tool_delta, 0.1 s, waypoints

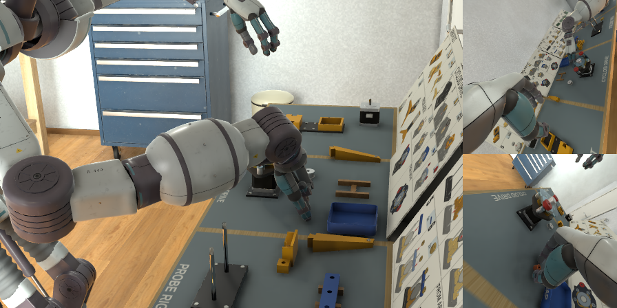R 135 670 1337, 35 94 -4, 12 -1 99, 8, tips 22 39 153, 23 80 154, 9 54 91. L 63 429 1835, 33 94 0, -57 20 80, 50, tips 22 -23 153, 33 -93 155, 9 -93 155. Base. Camera 691, -1 37 93, 100 4 0

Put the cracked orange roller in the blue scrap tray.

R501499502501500500494t501503499i501495499m500499498 L500500500499500501499t500500500i500501500m500500500 B500500500
